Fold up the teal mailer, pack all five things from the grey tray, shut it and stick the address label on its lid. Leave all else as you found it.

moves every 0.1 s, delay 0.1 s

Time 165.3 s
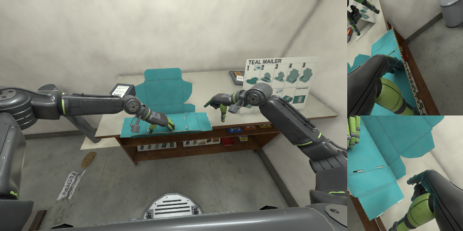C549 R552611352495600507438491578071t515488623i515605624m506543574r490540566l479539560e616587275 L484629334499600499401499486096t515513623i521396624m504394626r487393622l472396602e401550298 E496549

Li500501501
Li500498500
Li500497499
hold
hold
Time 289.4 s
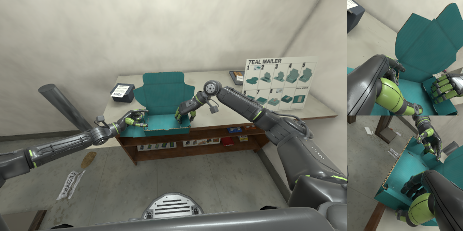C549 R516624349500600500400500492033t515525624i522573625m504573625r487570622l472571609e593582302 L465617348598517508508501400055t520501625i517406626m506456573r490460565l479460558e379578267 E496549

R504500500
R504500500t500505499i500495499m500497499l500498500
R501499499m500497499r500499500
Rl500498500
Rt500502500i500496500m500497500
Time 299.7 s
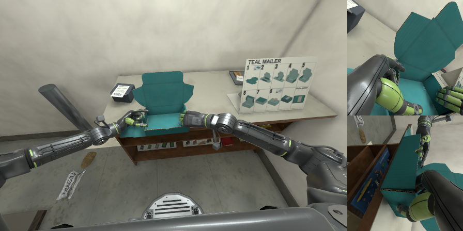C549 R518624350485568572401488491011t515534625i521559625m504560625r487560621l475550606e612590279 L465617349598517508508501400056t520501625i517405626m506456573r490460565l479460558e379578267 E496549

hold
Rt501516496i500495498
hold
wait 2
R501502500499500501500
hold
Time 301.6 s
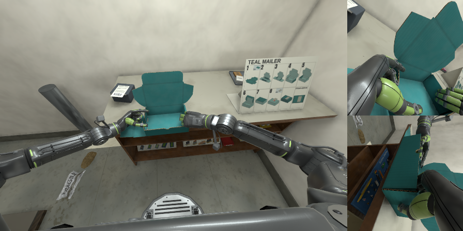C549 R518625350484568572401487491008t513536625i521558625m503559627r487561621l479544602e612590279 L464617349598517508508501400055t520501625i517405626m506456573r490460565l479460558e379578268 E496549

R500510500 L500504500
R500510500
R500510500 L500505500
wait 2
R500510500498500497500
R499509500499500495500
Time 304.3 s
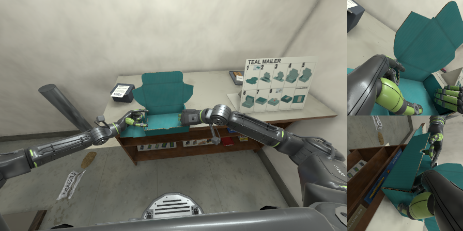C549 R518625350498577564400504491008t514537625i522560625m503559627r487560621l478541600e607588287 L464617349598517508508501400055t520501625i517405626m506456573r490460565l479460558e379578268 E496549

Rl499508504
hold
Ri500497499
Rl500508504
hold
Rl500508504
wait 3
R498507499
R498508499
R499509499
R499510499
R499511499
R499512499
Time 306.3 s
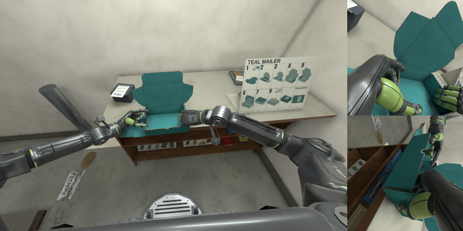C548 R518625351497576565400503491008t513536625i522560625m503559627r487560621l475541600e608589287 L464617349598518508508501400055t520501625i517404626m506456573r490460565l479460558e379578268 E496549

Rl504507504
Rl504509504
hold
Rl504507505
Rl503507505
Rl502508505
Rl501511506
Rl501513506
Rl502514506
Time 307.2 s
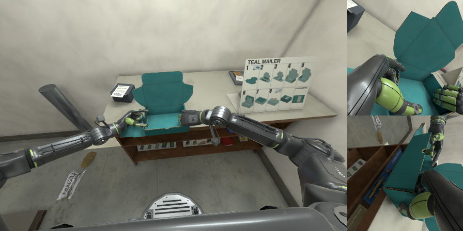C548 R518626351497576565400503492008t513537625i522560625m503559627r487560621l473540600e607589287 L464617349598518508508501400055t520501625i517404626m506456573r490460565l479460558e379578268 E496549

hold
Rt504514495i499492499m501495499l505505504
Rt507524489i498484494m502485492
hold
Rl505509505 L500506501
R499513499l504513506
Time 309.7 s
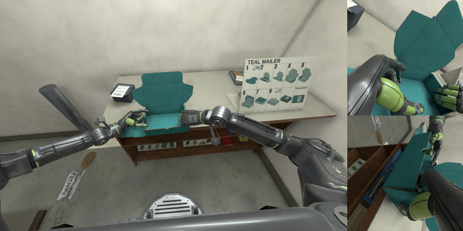C548 R518626351497575566400503492004t514538624i521556624m506557625r487560621l473541600e607589287 L464618349598517508508502400055t524501625i519405626m506456573r490460565l479460558e379579269 E496549

hold
R498514499495499497500
R498515499496499496500
R498515498496500496500
R498516498496500496500
R499516498496499496500
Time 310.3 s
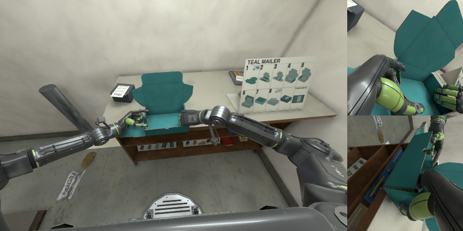C548 R518626352499575566400505492004t514538624i521557624m506557625r487560621l473540600e607589287 L464618349598517508508502400055t524501625i519405626m506456573r490460565l479460558e379579269 E496549

R499517498495499495500
R499518498495500495500
R499518498496500495500
R499519498496499495500
R499520498496499495500
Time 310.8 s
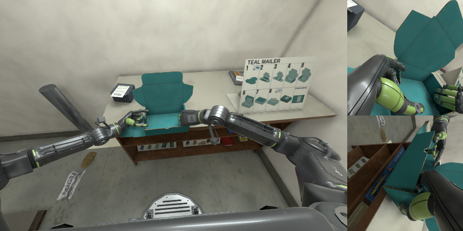C548 R518626352501575566401508492004t514538624i521557624m506557625r487560621l473540599e606589288 L465618350598517508508502400055t524500625i519404626m506456573r490460565l479460558e379579269 E496549

R499520497496499494500
R499521497
R499521497495499495500
hold
hold
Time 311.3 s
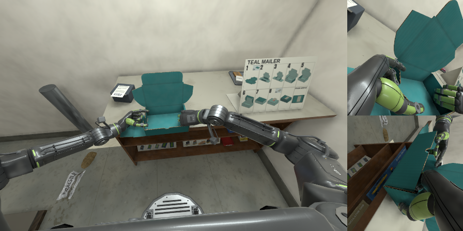C548 R518626352503575566401511492004t514538624i521557624m506557625r487560621l473539599e605589289 L464618350598517508508502400055t524500625i519404626m506456573r490460565l479460558e379579269 E496549

Rt501503498i500499500m500499500l505508505
Rt499487499i500499500l503510506
Rt499484499i500499500l501512507
Rt499482499i500499500m500499500l501512507
Rt500497501l502513507
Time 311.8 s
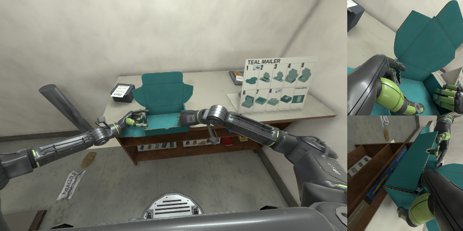C548 R518626352503575566401511492017t513526623i521558625m506558625r487560621l473538598e605589289 L465618350598517508508502400055t524500625i519405626m506456573r490460565l479460558e379579269 E496549

Rt500507501l503513507
Rt501510501
Rt500507500m500499499l504513507
Rl505513507
Rt500502500
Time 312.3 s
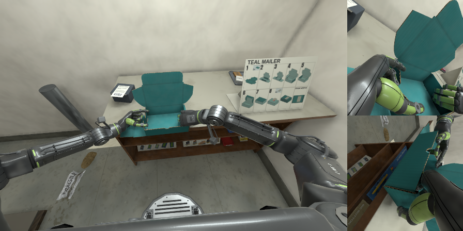C548 R518626352503575566401511492012t514531624i521559625m506558625r487560621l473538597e605589289 L465618349598517508508502400055t524500625i519405626m506456573r490460565l479460558e379579269 E496549

hold
Rl504513507
R500518496i500499499m500499500l502505503
R500510497497500499500i500499500l501503502
R499501499500500500500t500498500i500501500m500501500r500501500l500501501
R499495501499499500500t500496500i500503500m500503500r500504500l499502502 L499511500
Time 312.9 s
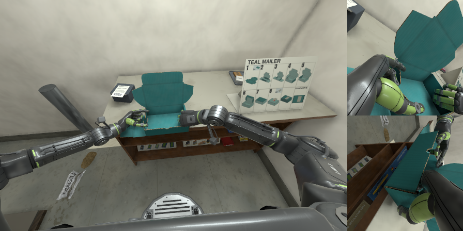C548 R518626351503575566401511493012t514532624i521559625m506559625r487560621l474539597e605589289 L465618349598517508508502400055t524501625i519405626m506456573r490460565l479460558e379579268 E496549

R498491501495499499500t500494500i500505500m500505500r500506500l498503502
R498488502491500499500t501484501i500518500m500515500r500511500l499523510
R498485503489500500500t501482500i500521500m499521500r500516501l499532511
R499484503488500501500t501486500m499516500l501527508
R499484503488500501500m499509500r500511500l501518501
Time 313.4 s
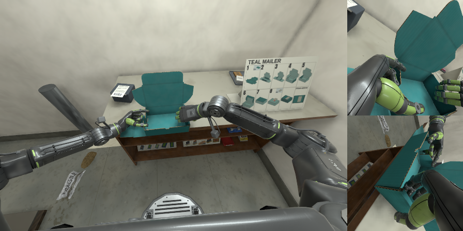C549 R518621351503583556401510491048t514515624i521579625m505577626r487576622l471569610e604586292 L465618349598517508508502400055t524501625i519406626m506456573r490460565l479460558e379579268 E496549

R497485503488501501500m499503500l501511499
R495487504487501501500l500509499
R495488504487500501500
R495489504488500500500
R495489504488501500500l500501500
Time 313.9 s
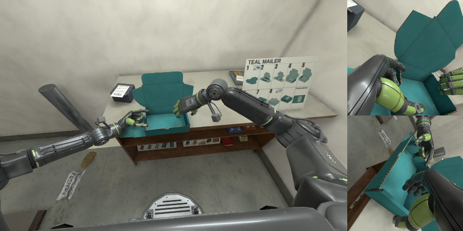C549 R516614352502594535401506489057t515510624i521583625m504582625r487583622l472584609e599581299 L465618349598517508508502400055t524501625i519406626m506456573r490460565l479460558e379579268 E496549

R495489504488501501500e487490513
R489492503488500501500
R482495502488500501500
R479498502487500500500
R480500502488501500500
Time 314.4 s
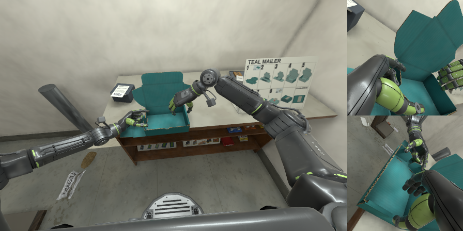C549 R509610353500599513401502489057t515510624i521583625m504582625r487583622l472585609e590577306 L465618349598517508508502400055t524501625i519406627m506456573r490460565l479460558e379579268 E496549

R482506501492501501500
R485512500496500501500
R488516499498500500500
R490516500498500500500
R494518501
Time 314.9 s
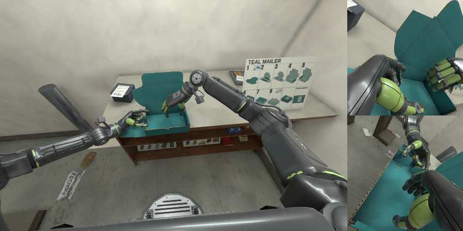C549 R501615352500600501401500490057t515510624i521583625m504582625r487583622l472585609e580579310 L465618349598517508508502400055t524501625i519406627m506456573r490460565l479460558e379579268 E496549

R497521501
R499521500
R498520499
R498515500
R498510500
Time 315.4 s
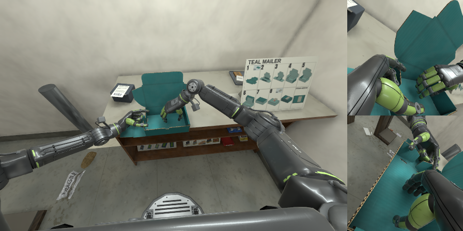C549 R499626352500600500401500489057t515510624i521583625m504582625r487583622l472585609e577584309 L465618349598517508508502400055t524501625i519406627m506456573r490460565l479460558e379579268 E496549

R499505500
hold
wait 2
R501501501
R501504501
R500506500
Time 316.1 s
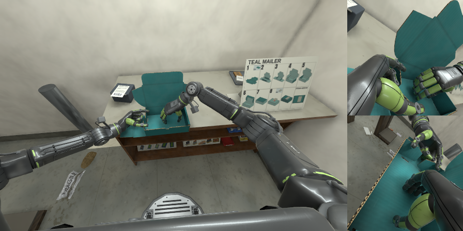C549 R498628352500600500401500489057t515510624i521583625m504582625r487583622l472585609e577585308 L465618349598517508508502400055t524501625i519406627m506456573r490460565l479460558e379579268 E496549

R500507500
R501508500
R501509500m500502500
R502510500
R502510500i500501501m499503501
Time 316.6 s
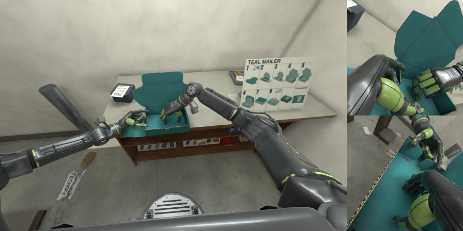C548 R498629353500600501401500489057t515510624i521582625m504582625r487583622l472585609e576586309 L465618349598517508508502400055t524501625i519406626m506456573r490460565l479460558e379579268 E496549

Rt500502501
hold
Ri500502500
Rm500502500
Rt501502500
L500508500
L500502500
Ri499502500 L498496500
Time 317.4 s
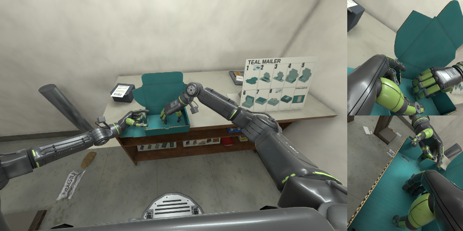C548 R498629353500600501401500489057t515510625i521582625m504583625r487583622l472585609e576586309 L465618349598517508508502400055t524501625i519405626m506456573r490460565l479460558e379579268 E496549

L494490499500500501500
L489485497503501502500
Rt500502500m500501501 L484481495506503504500i500499500
L482484494508505506500t499502500i500498500m500500501r500500501l500500501
L485489495510506507500
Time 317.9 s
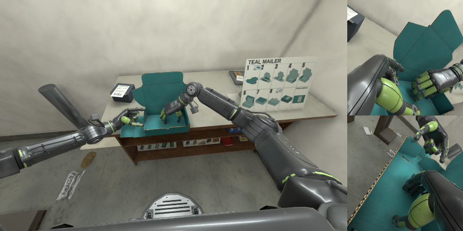C549 R498629353500600500401500489058t516510624i521583625m504583625r487583622l472585609e576586308 L460612347598521507506506400057t515502624i515404626m506456573r490460565l479460558e376573265 E496549

R502510499t499503500i500502500 L487493496512506508500
L488494497512507508500l500501501
L488494497512507508500
L488495496512506508500
Rt499504500 L489496495512506508500
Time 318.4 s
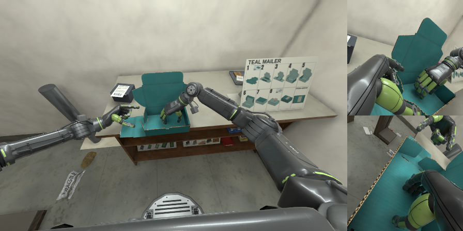C549 R498629353500600500401500489058t516510624i521583625m504583625r487583622l472585609e577586308 L452609345594534502492526404060t515504625i515402626m506456574r490460566l479461560e374567263 E496549

L490496495512506508500
Rt498504500 L490498495512506508500
L490500494512507508500
L491501494512507508500
Rt498505501i500502501 L491502494512506509500
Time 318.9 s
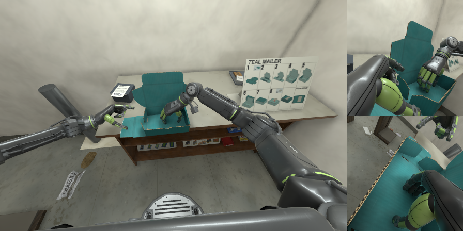C549 R498629353500600500401500489058t516510624i521583625m504583625r487583622l472585609e577586308 L446608342588548500476545414060t515504625i515402626m506456574r490460566l479461560e372564261 E496549

L490501494511506509500
Rt498505500m499502501 L490501494511506508500
R502510499t498502500i500501500m499501501 L491502493512506508500
Rt499506499i500497499m500498500 L490502493512507508500
Rt500512498i500494499m500496499 L490503493512507508500
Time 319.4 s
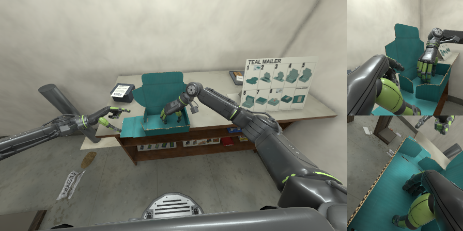C549 R498629353500600500401500489058t516510625i521583626m504583625r487583622l472585609e577586308 L440610338579561503459558429060t515504625i515402626m506456574r490460566l479461560e371563259 E496549

Rt500515498i500492499 L490504494512506508500
Rt500513499i500495500m500497500 L492506494511506508500
Rt500506500i500497500m500500501 L493508493511506508500
Rt500501500i500499500m500502500 L494510493512506509500
Rt500499500m500502500 L494510493512506509500
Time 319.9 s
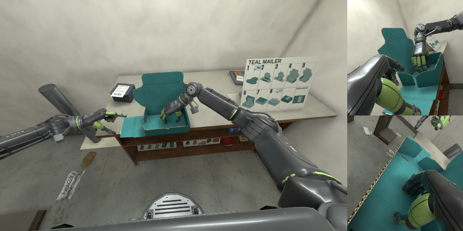C549 R498629353499600500401499489049t515516624i521581625m504580625r487583622l472585609e577586308 L434613335570571509442564449060t515504625i515402626m506456574r490460566l479461560e371563257 E496549

Ri500500501 L494510493512507508500
Rt500497501 L494510493512507508500
R503509498 L495509495510505507500
Ri500502500 L497506496507504505500
Rt500497500m500501500 L499503497504503504500
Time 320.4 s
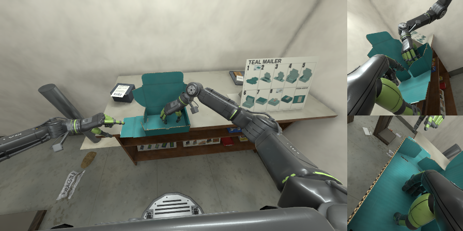C549 R498629353499600500401499489050t516516624i521580626m504581625r487583622l472585609e577586308 L430619332561577518428563470060t515504625i515402626m506456574r490460566l479461560e370563255 E496549

L500500499502501502500
Rt500496500
hold
R503510498
Lm500500501
Lt500502500i502498500m499500512r500501505l500500501
Lt500505499i504495499m498491531r499498527l501502514
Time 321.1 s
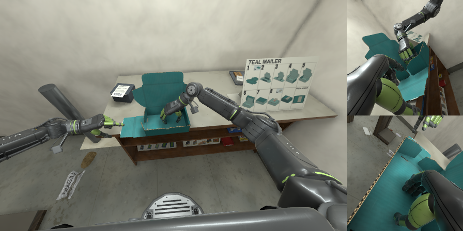C549 R498629353499600500401499489051t515516624i521580625m504582625r487583622l472585609e577586308 L429620331559579520426562474060t515504625i515402626m506456574r490460566l479461560e370563255 E496549

Lt500507499i505493499m498462546r497471551l499490538
Lt500506499i504494499m498441537r496443548l494458546
Lm500449517r498443526l492438527
Lm500476501r501467506l495450505
Lm500491499r501484498l499473493
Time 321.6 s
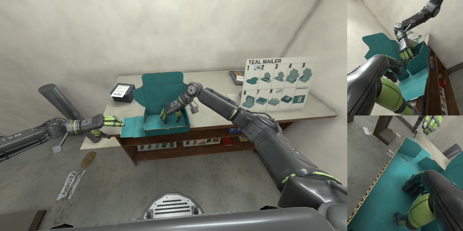C549 R498629353499600500401499489051t515516624i521580625m504582625r487583622l472585609e577586308 L429620331559579520426562474096t515512623i521395624m504403626r487411624l473423610e370563255 E496549

Lr500491498l500490495
hold
hold
Lr500499500
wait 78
L506499502502500502500t500487502i500508501m500508500r500508500l500507504
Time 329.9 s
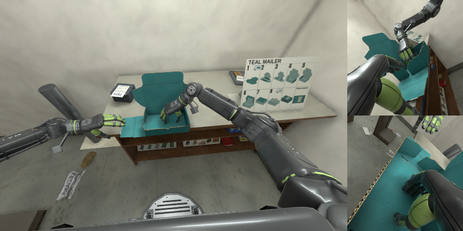C549 R498629353499600500401499489051t515515624i521580625m504582625r487583622l472585609e577586308 L429620331559579520426562474096t515512623i521396625m504394625r487393622l472398604e370563255 E496549

L511499505504501504500t500483502i500512501m500512500r500512500l500511505
L516500507505501506500t500486501m500512500r500512500l500511505
L518501508506501507500t500491499i501505498m500512500r500512500l500512502e502496508
L519501508507501507500t500491500i501506499m500512500r500512500l500512500
L520500508507501507500t500488500i500510500m500512500r500512500l500510499
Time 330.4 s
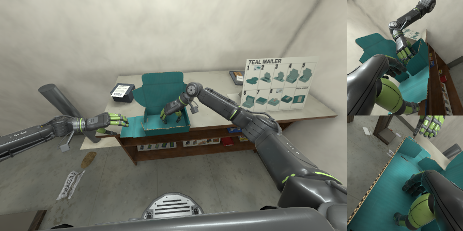C549 R498629353499600500401499489051t515515624i521580625m504582625r487583622l472585609e577586308 L435621334552582525421557480071t515495625i521409626m504408625r487408622l473413610e371562257 E496549

L520501507508502508500t500488500i500512500m500512500r500512500l500503500
L520501506509503509500t500491500i500511500m500511500r500511500l500503500
L520501505509504509500t500498500i500506500m500505500r500505500l500503500
L520501504509504508500t500498500i500506500m500503500r500503500
L520500503508502507500t501493498i500505499m500503499
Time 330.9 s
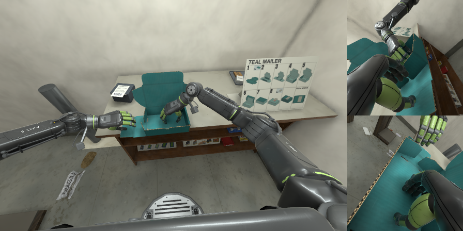C549 R498629353499600500401499489051t515515623i521580625m504582625r487583622l472585609e577586308 L445622339541584535412547491041t515481625i521424626m504426625r487426622l473424609e373562262 E496549

L519500502506500505500t500498500i500502500m500501500
L520499502506500504500
L521500501505500503500
L521500500503499502500
L521501500502499501500
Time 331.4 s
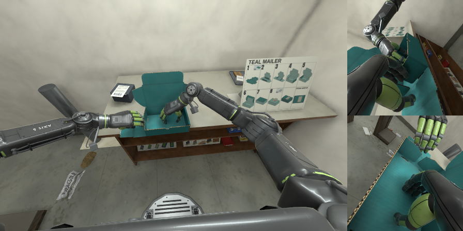C549 R498629353499600500401499489051t515515623i521580625m504582625r487583622l472585609e577586308 L455622341534583545408539498037t515479625i521427626m504427625r487427622l473425609e375561267 E496549

L521499499501500501500
L520499497
L515498497
L511499497
L506499498
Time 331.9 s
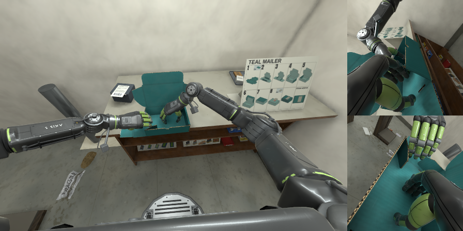C549 R498629353499600500401499489051t516515623i521580625m504582625r487583622l472585609e577586308 L465623340533583546407538498037t515479625i521428626m504427625r488427622l473425609e377561272 E496549

hold
hold
hold
L497499501i500500499
L491499502
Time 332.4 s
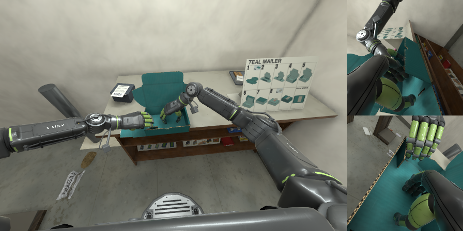C549 R498629353499600500401499489051t516515623i521580625m504582625r487583622l472585609e577586308 L466623340533582546407538498037t515479625i521428626m504427625r488427622l473425609e378560273 E496549

L486498502499500499500
L482498501498500498500
L481499499497501498500
L481499499497501498500
L482499498496500497500i500500501
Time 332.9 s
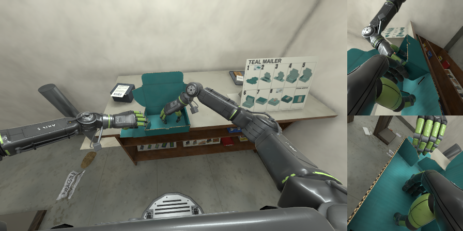C549 R498629353499600500401499489051t516515623i521580625m504582625r487583622l472585609e577586308 L457622340535583543408540498037t515479625i521428625m504427625r487427622l473425609e375561268 E496549

L481499498495499496500
L481499497493499494500
L480499496493498494500
L481499496493498494500
L482498495493498493500
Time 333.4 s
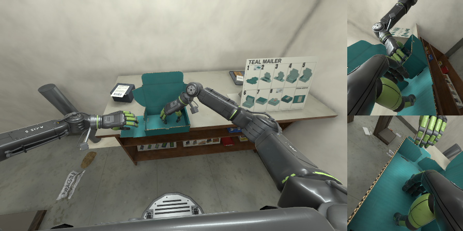C549 R498629353499600500401499489051t515515623i521580625m504582625r487583622l472585609e577586308 L446622338542584535413548491037t515479625i521428626m504427625r487427622l473425609e373563263 E496549

L483499494493498493500
L483501494493498494500
L483502493493498493500
L484502491493498493500
L483503491493498493500
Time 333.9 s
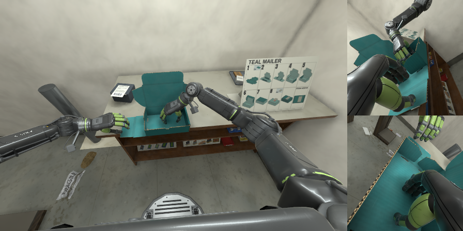C549 R498629353499600500401499489051t515515623i521580625m504582625r487583622l472585609e577586308 L437623334553581526420558481037t515479625i521428626m504427625r488427622l473425609e371564258 E496549

L484505493493499493500
L489511495495499496500
L496515497
L503516499
L508515500500500500500
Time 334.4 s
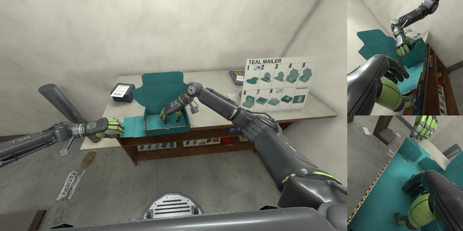C549 R498629353499600500401499489051t515515623i521580625m504582625r487583622l472585609e577586308 L431628332558579520426562474037t515479625i521428626m504427625r487427622l473425609e371566257 E496549

L514509500
L518503501
L516499501
L512499501
hold
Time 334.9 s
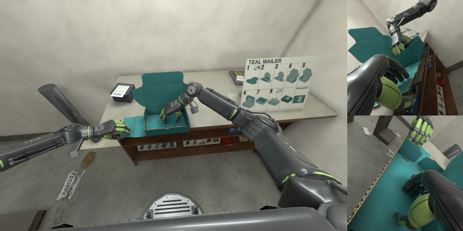C549 R498629353499600500401499489051t515515623i521580625m504582625r487583622l472585609e577586308 L438632332558579520426562474037t515479625i521428626m504427625r488427622l473425609e373569259 E496549

L503499500
hold
hold
L501495500
L501491500e499493501
L501487500
